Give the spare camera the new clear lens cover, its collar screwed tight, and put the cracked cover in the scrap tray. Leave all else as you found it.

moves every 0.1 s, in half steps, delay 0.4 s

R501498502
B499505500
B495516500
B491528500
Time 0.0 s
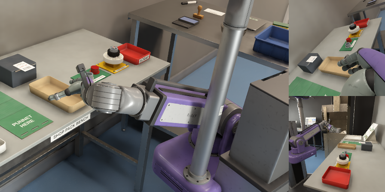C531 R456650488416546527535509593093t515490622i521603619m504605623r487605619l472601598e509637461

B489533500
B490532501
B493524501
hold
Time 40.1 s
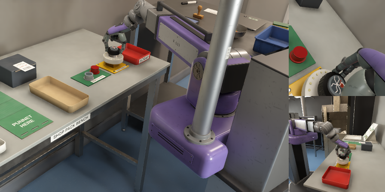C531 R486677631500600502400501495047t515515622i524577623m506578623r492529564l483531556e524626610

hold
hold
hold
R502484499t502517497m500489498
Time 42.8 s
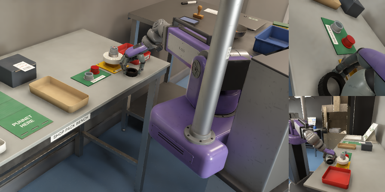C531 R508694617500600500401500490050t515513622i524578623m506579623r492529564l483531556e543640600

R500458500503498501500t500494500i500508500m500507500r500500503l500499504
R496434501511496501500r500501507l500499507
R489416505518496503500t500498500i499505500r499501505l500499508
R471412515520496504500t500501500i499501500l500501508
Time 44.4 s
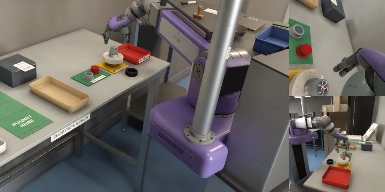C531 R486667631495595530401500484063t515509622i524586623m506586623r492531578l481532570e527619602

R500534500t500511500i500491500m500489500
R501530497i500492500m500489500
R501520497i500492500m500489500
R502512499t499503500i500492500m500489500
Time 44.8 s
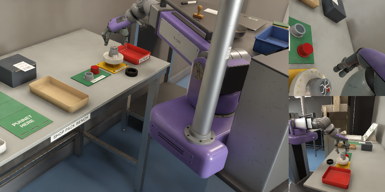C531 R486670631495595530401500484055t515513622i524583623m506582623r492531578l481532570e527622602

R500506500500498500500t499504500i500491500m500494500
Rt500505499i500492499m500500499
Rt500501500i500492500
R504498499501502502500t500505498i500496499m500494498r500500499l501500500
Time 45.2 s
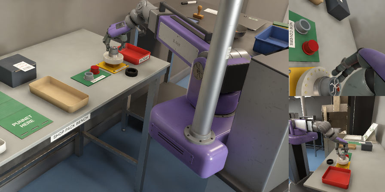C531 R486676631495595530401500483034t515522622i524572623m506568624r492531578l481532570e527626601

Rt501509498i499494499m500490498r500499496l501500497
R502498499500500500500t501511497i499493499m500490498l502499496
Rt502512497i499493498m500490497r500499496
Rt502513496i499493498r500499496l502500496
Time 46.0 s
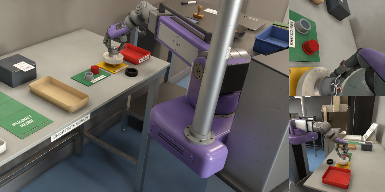C531 R486676631495595530401500483029t515524622i524567623m506567623r492530574l483531566e527626601

R504496499
R504484499t501513497r500499496l500500497
R504470501
R508462504r500500496
R513462515500504500500
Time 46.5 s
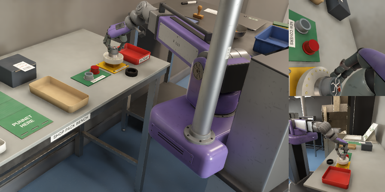C531 R486676631495595530401500483029t515524622i524568623m507567624r492529569l484531559e527626601

R527474540500508500500t501512497i499494499m499492497
R544494566500512500500t501510498i499495499m499493498r500501497
R552510578500514500500
R553522582502514499500
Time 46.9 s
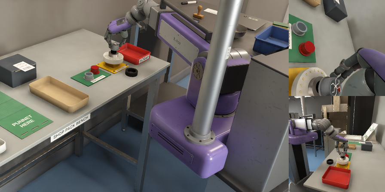C531 R487669632495595530401500484029t515523622i524567623m507566624r492528565l483531557e528621602

R552532580502514499500t500512497
R547538571500514500500t500514496i499494499m500493497
R536540554502512499500t500515496i499493499m500492497
R523536533502508499500
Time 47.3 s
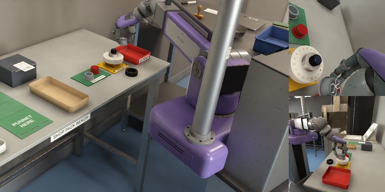C531 R498670648498595530400500494029t516522622i524567623m506566624r492529564l483531557e535622615

R512520513
Rt501512497i499494499m500493497
Rt500510498i499495499m500494498
hold
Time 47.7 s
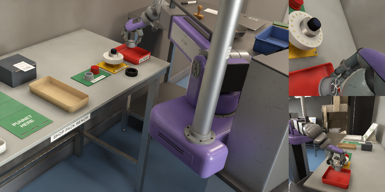C531 R506679661500595530400499502029t515523622i524567623m506566623r492529564l483531557e540629624

R500498500
hold
R502508499
R501522497
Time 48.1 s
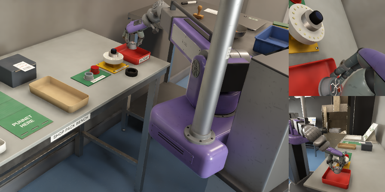C531 R506680661500595531400500503029t515522622i524567623m506566623r492529564l483531557e541630624

R500534500
R500544500
R501542497
R501530497
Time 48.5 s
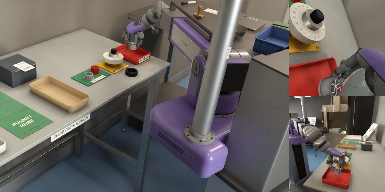C531 R506682661500595531400500502029t515522622i524567623m506566623r492529564l483531557e541632624

R502516499
hold
hold
hold
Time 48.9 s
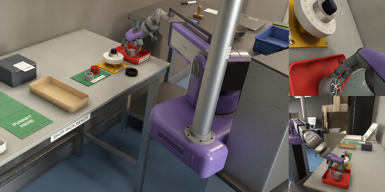C531 R506691661500595531400500502029t515522622i524567623m506566623r492529564l483531557e541639624

Rt501508498i499496499m500495498r500500499
Rt500503500i500499500m500498500
Rt500499500i500501500m500501500r499500500
R501498497500502500500r499500500
Rt500499500i500501500m500501500r500500499
R500496500500500500500t500499500i500501500m500501500r500500499
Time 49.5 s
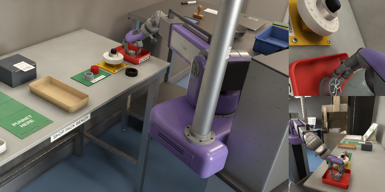C531 R506692661500595531400500502030t515522622i524567623m506566623r493529564l483531557e541640624

R500482500t500497500i500503500m500503500
R502462499t500494500i500508500m500508500r500500503l500500503
R501446496500496500500t500492500i500511500m500511500r499501506l500500505
R495438489500494500500t500493500i499510500m500511499l500501510
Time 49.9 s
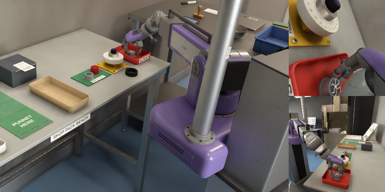C531 R506691661501595531400500503033t515520622i524569623m506568624r492529564l483531557e540640624

R482432468500490500500t500497500l500501506
R469434447500486500500r500501503
R456450428498484501500t500501500r500501503l500501502
R449470417498484501500r500501503l500501503
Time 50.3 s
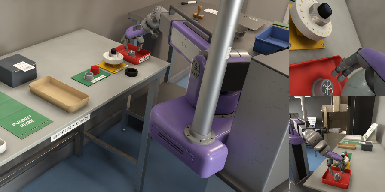C531 R506683660500595531400500501048t515514622i524577623m506577624r492529568l483530560e540631624

R448484414500484500500r500501503
R447494412498482501500r500501503l500501502
R448502414498482501500l500501502
R446506414498484501500r500500502l500500504
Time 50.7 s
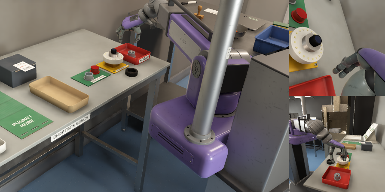C531 R498671648497595530400500491054t515513622i523581623m506582623r492531573l482532565e534622613

R445510412498484501500
R448516414498484501500l500500501
R448520416498484501500l500500501
R448522416498484501500
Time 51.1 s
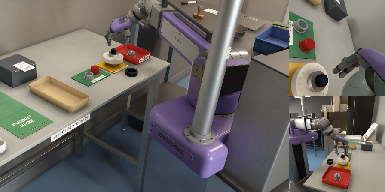C531 R486670629494595530402501479054t515513622i523581623m506582623r492532577l482533568e525622599

R448526416498484501500
R453532423499484503500
R464532440499486503500
R477530459498490501500
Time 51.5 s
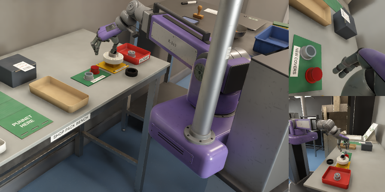C531 R474674610491595528405501467054t515513622i523581623m506582623r492532578l482532570e516625586

R490518480
R498506494
hold
hold
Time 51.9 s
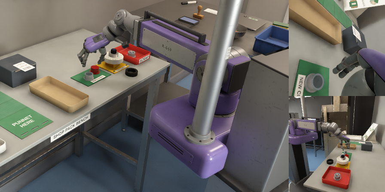C531 R464681595488596527410500457054t515513622i523581623m506582623r492532578l482532571e510631577

hold
R505516503t500502500i500501500m500498500
R508532504t500505500i500498500m500495500
R506536505t500509500i500494500m500492500
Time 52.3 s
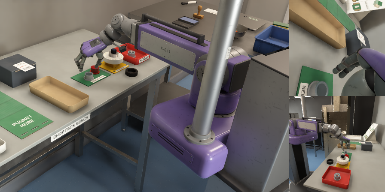C531 R463683593487596526410500456054t515513622i523581623m506582623r492532578l482532571e509632577

R505530503t500510500i500491500m500490500
R503520501i500492500m500489500
R502512499t500505500i500492500m500489500
R502504499500498500500t500504500i500492500m500499500
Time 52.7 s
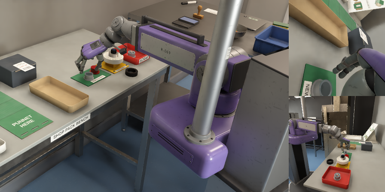C531 R464687594487596526410500456049t515516622i523581623m506579623r492532578l482532571e510636578

R502500499t500498500i500492500m500502500
Rt501503499i500496500m500497499
Rt501509498i500495499m500493499r500499498l501500499
Rt501512497r500499496l502499496
